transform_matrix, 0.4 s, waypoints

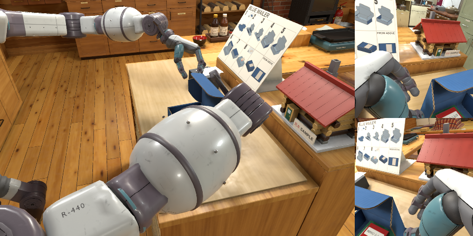R 849 -199 957, -15 62 -77, 97 26 2, 27, tips 21 34 153, 30 82 154, 6 81 154. L 828 115 960, -6 -64 -77, -99 12 -3, 27, tips 21 -34 153, 30 -82 155, 5 -81 155. Base. Camera 538 -760 1388, 21 79 -57, 96 -26 -1
right matrix: -0.214 0.965 -0.150 0.849 0.738 0.261 0.622 -0.199 0.640 0.022 -0.768 0.957; gripper: 0.027; thumb: 0.021 0.034 0.153; index: 0.030 0.082 0.154; middle: 0.006 0.081 0.154
left matrix: -0.111 -0.992 -0.058 0.828 -0.761 0.122 -0.637 0.115 0.639 -0.026 -0.769 0.960; gripper: 0.027; thumb: 0.021 -0.034 0.153; index: 0.030 -0.082 0.155; middle: 0.005 -0.081 0.155
base: 0.000 0.000 0.000

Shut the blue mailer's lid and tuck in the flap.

right matrix: -0.420 0.869 -0.262 0.864 0.732 0.495 0.468 -0.185 0.537 0.005 -0.844 0.959
left matrix: -0.322 -0.928 -0.189 0.843 -0.783 0.373 -0.499 0.103 0.533 -0.012 -0.846 0.961; thumb: 0.022 -0.034 0.153; index: 0.030 -0.083 0.155
